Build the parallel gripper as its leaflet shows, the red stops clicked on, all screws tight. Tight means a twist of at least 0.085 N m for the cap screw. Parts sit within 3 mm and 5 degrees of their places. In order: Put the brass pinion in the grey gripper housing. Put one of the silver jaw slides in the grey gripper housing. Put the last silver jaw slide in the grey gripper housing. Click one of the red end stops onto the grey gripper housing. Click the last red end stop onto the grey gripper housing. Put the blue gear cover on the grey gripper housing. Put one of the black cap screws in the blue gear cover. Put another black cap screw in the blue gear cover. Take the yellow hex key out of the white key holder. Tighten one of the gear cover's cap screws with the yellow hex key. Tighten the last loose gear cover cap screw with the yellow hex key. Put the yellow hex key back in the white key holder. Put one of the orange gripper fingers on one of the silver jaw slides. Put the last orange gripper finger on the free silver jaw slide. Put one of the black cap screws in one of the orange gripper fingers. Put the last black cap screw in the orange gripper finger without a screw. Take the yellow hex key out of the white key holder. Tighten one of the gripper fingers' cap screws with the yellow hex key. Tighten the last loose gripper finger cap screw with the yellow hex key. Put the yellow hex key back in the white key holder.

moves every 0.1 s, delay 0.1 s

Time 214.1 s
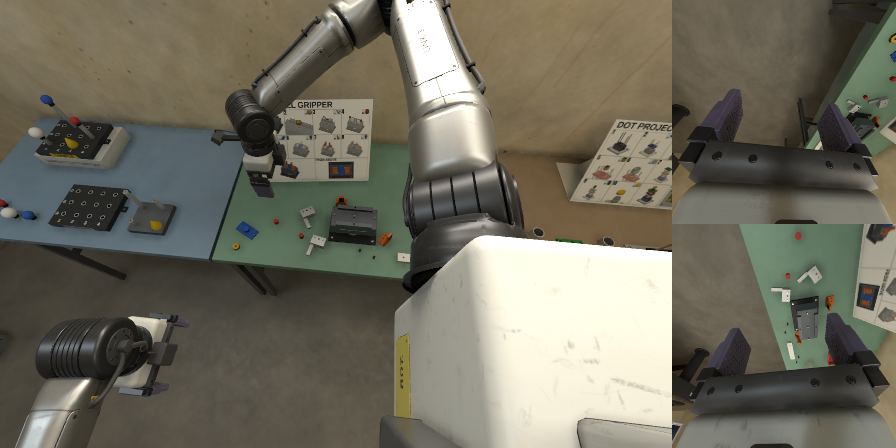C562 R464634355500600500510500599094e531550384 L427639257500600500510500599094e437587176 E416563

hold
B500500498
B500500494
B501500488
B501500481
B501500474
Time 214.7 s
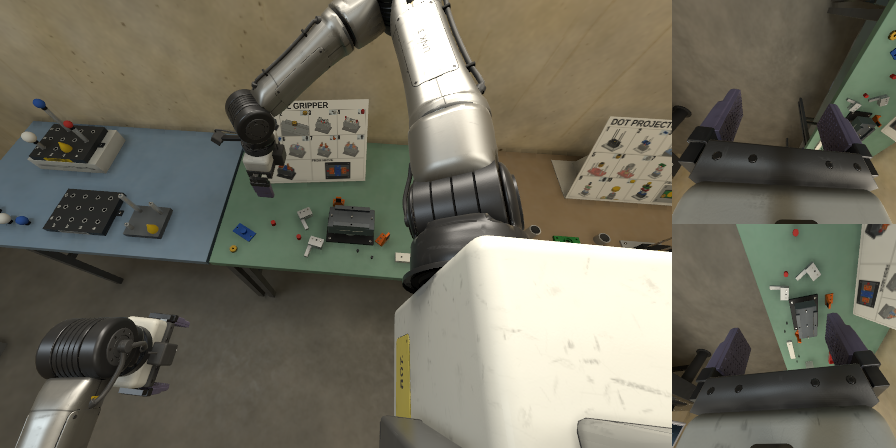C562 R460636353500600500511500599094e526552381 L422641256500600500510500599094e432589174 E416563

B502500468
B502500462
B502500457
B503500451
B503501446
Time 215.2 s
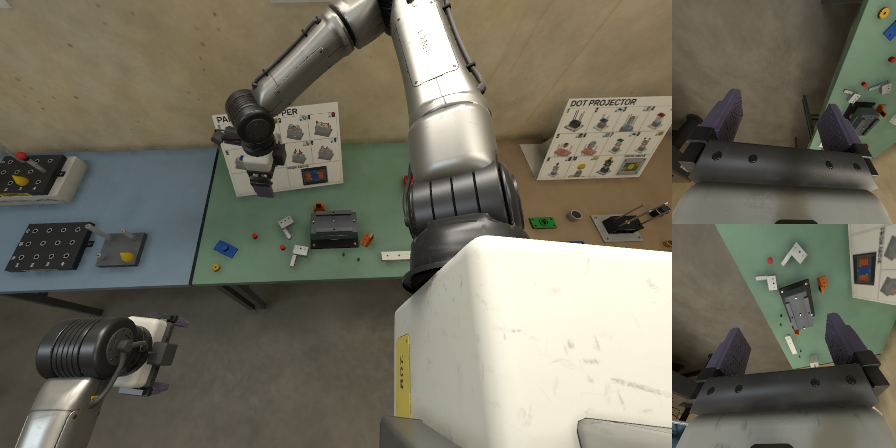C563 R464634357500600500511500599094e528551384 L425640260500600500511500599094e435588177 E416563

B503501441
B504501436
B505501432
B505501428
B504502425
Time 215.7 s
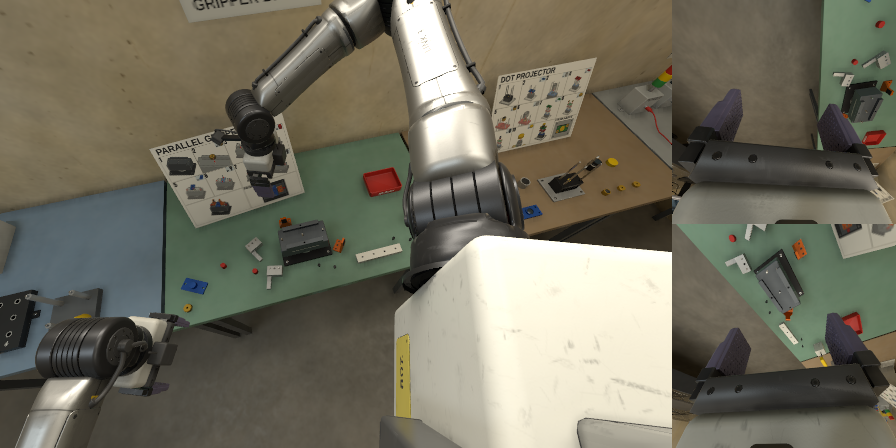C563 R462637356500600500513500599094e526553383 L422642259500600500512500599094e432590175 E416563

B504503421
B505502419
B506503417
B505504415
B505504413
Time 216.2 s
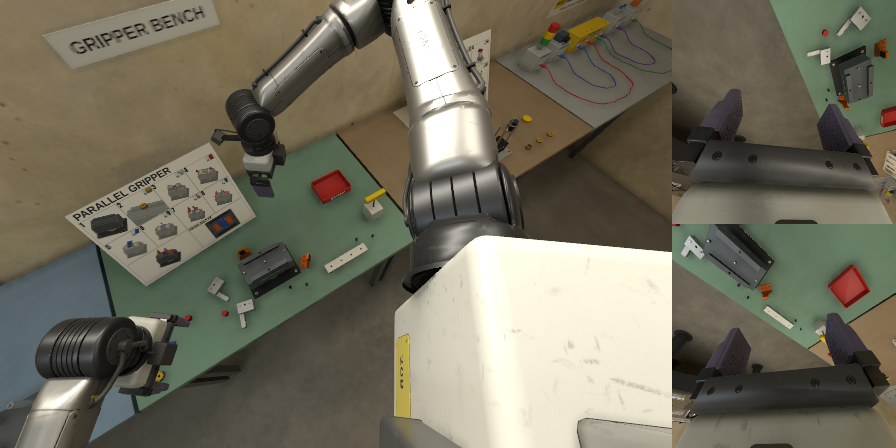C562 R462636355500600500513500599094e525552382 L422641259500600500512500599094e432589174 E416563

B505504413
B505505413
B504505414
B504505415
B504505415
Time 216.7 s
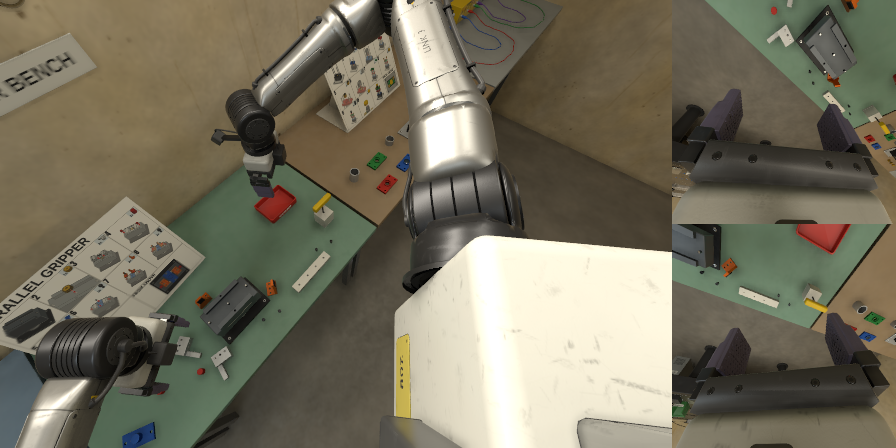C562 R465636355500600500514500599094e529552381 L424641259500600500514500599094e433589175 E416563

B503506417
B502506419
B502505422
B502505424
B502504428
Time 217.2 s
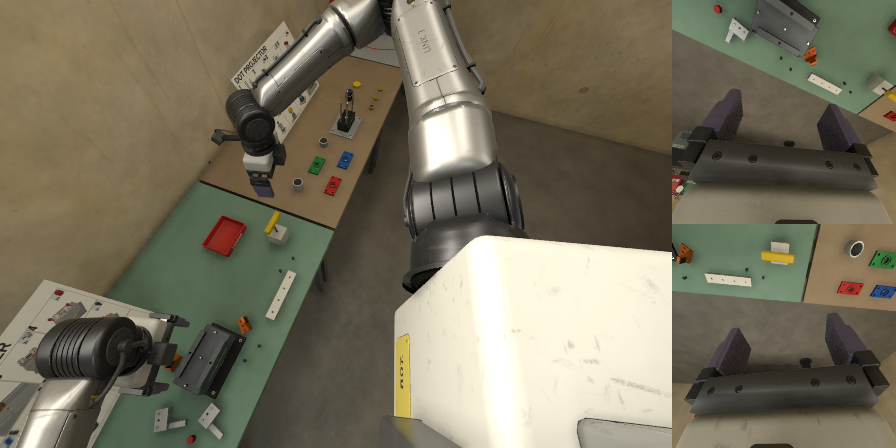C563 R464632351500600500513500599094e527549378 L423638255500600500513500599094e432586171 E416563

B501504432
B500504437
B500504441
B501503446
B501503451
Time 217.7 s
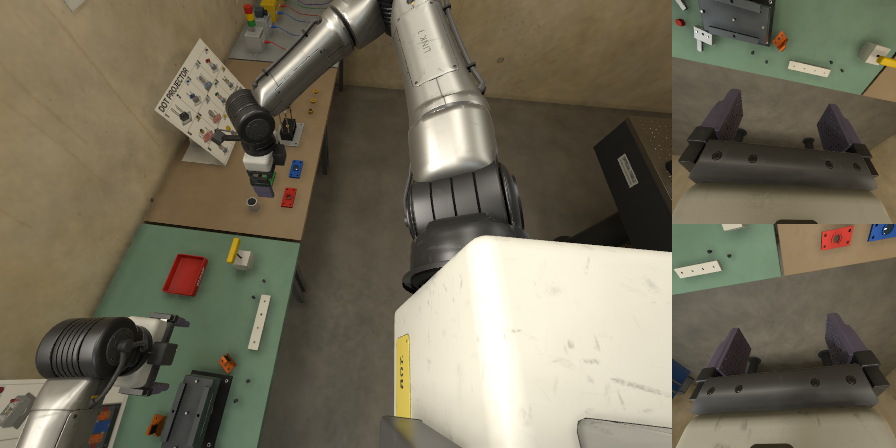C563 R460638348500600500511500599094e524555377 L422644251500600500511500599094e432592168 E416563

B500503457
B499502463
B500502469
B500501475
B500501481
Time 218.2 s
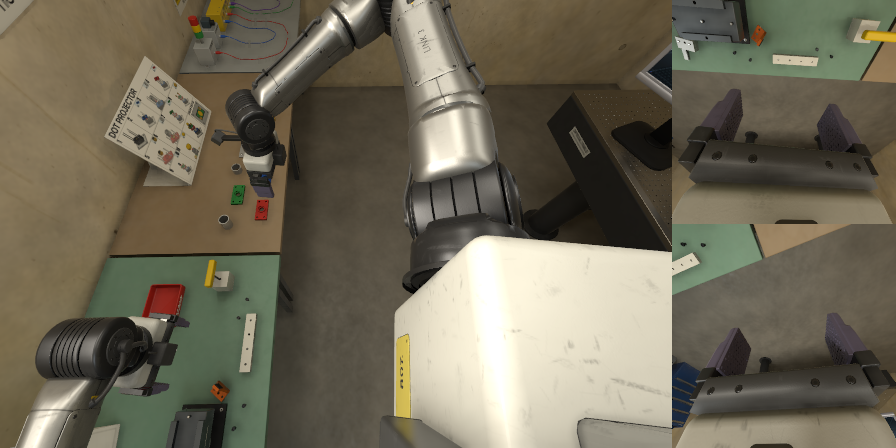C563 R458633350500600500510500599094e524549378 L420638252500600500510500599094e430587171 E416563

B500501487
B500500493
hold
hold
hold
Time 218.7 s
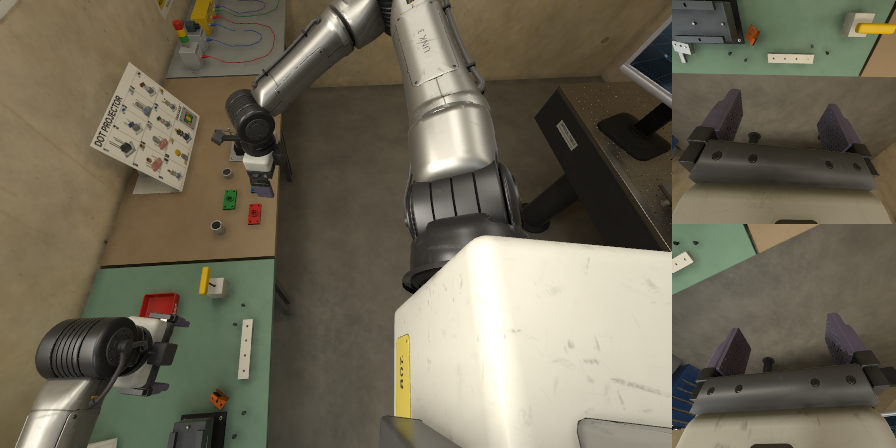C562 R459635352500600500510500599094e526552381 L422641255500600500510500599094e432589174 E416563

hold
hold
E502500
E514500
E535500
E561501
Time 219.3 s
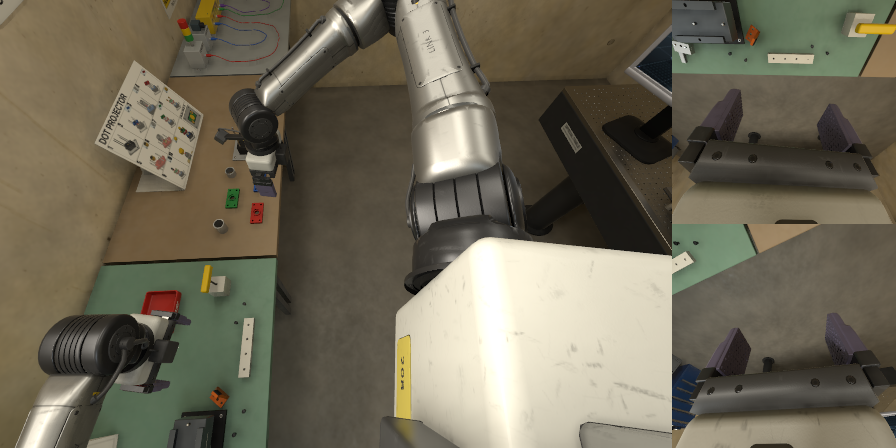C562 R461635353500600500512500599094e528552380 L422641256500600500511500599094e431589175 E418563

E588501
E613501
E636502
E654502
E667502
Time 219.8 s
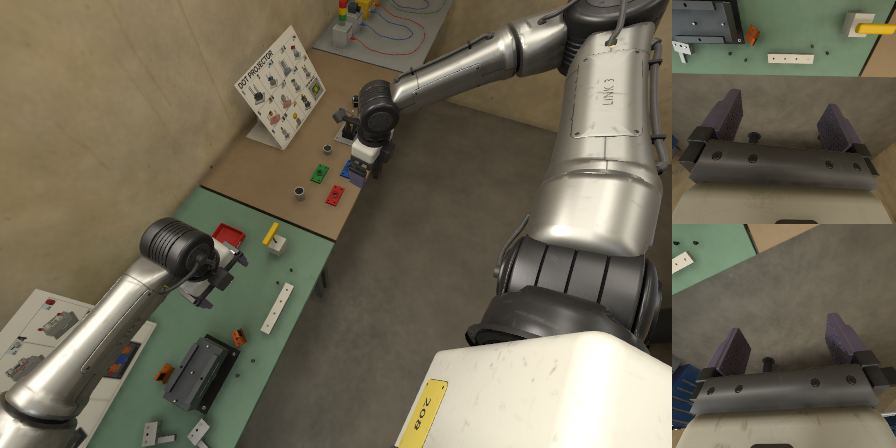C563 R520635359500600500555500583094e592552354 L442641290500600500555500583094e413589214 E448563

E675502
E679502
E676502
E668502
E655502
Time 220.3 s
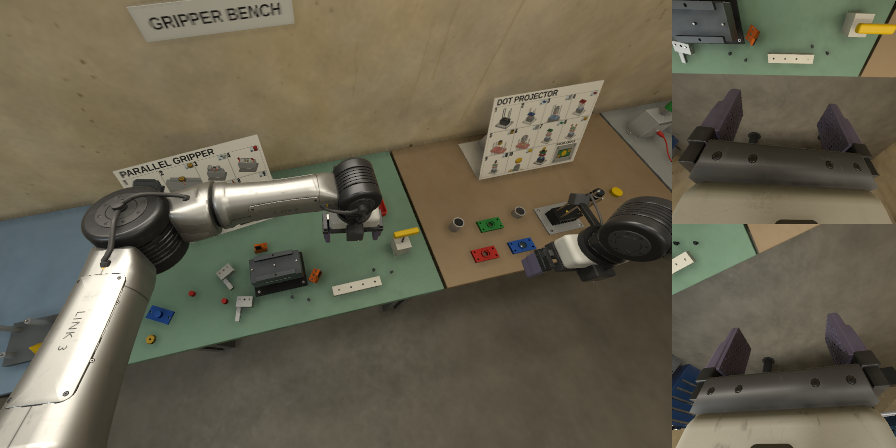C564 R610637291500600500600500505094e648553229 L508643313500600500600500505094e429591291 E502564

E638502
E616501
E591501
E563501
hold
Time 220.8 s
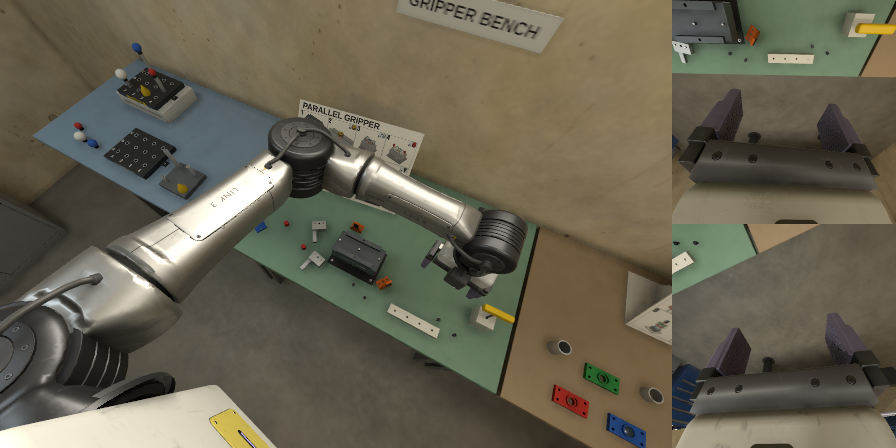C564 R623637203500600500579500439094e612553131 L560642286500600500579500439094e486590320 E540564

hold
hold
hold
hold
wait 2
L495500503500499500500
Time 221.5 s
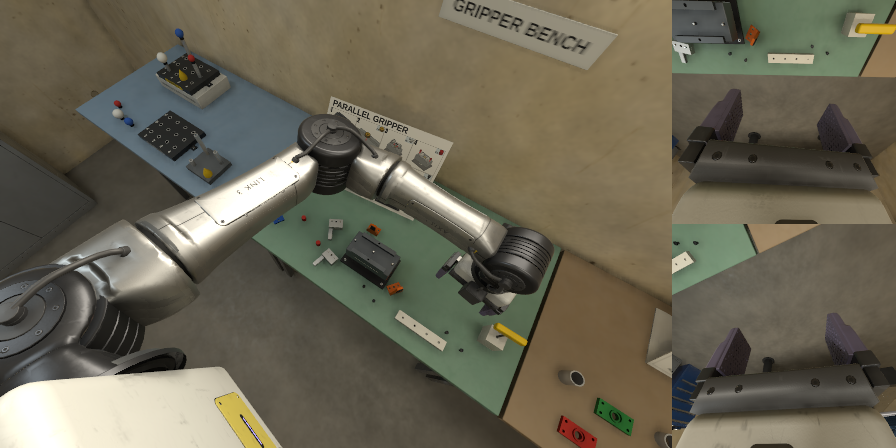C565 R618637188500600500571500430094e599553118 L566642278500600500571500430094e497590322 E545564

L487500507500497500460
L475500514500495500460
L465500520500493500460
L455500525500490500500
L449500528500489501500
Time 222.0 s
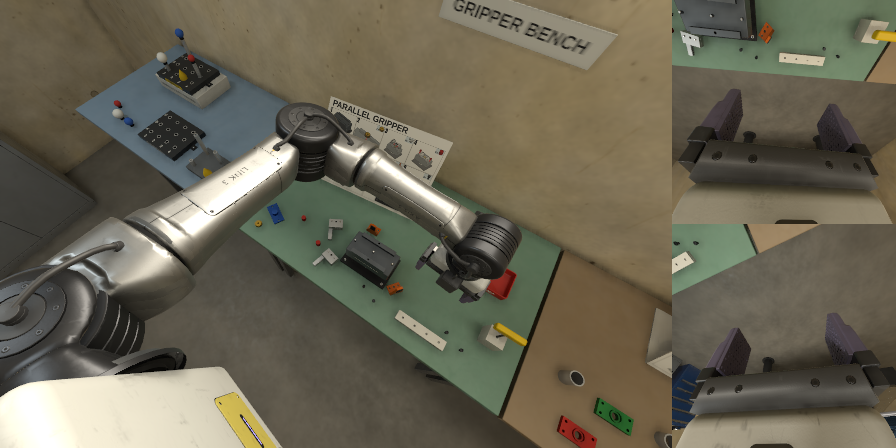C565 R618637188500600500571500430094e599553118 L554642285501600500577500436091e488590328 E545564

L446500530500488501460
L446501531500488501467
L446501531500488500500
L447500530500488500500
L447501530499488501500
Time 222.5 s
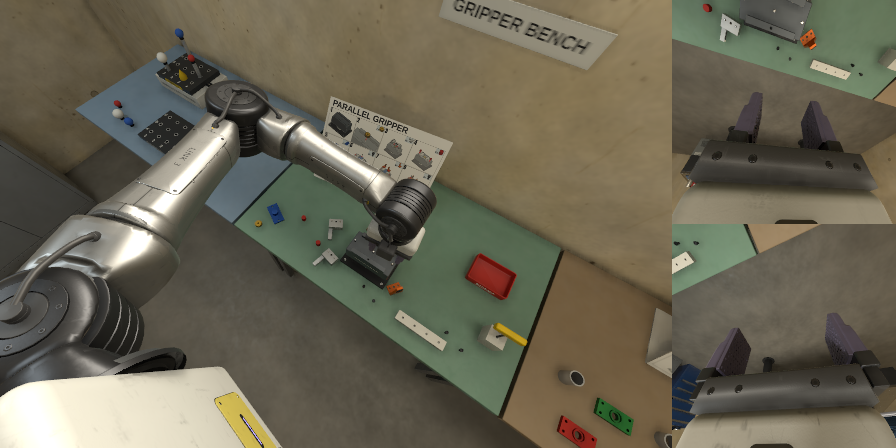C565 R618637188500600500571500430094e599553118 L526642301501600501589500455046e458590341 E545564

L447503530499488501500
L446511530500488501500
L446519530500489500500
L446531530500489500500
L446540530500488501500
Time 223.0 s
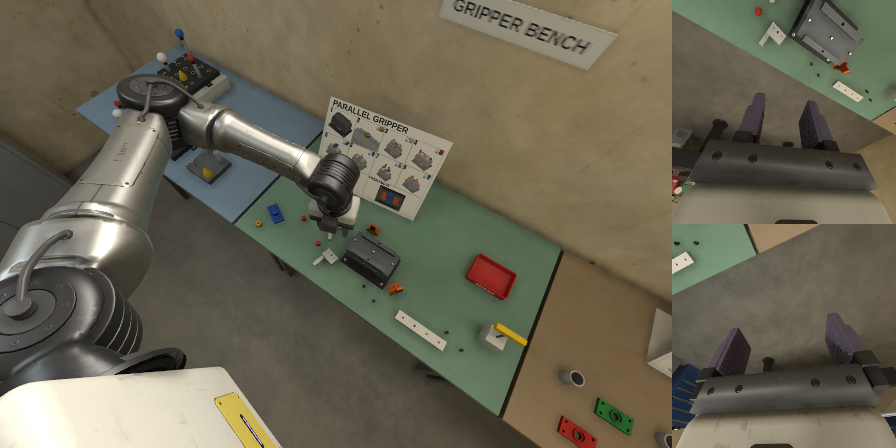C564 R618637188500600500571500430094e599553118 L500646315500600500596500473044e423588342 E545564

L446546530500488501500
L446548531500488500500
L446549531501488500500
L446548531501488500500
L447548530500489500500e479497490
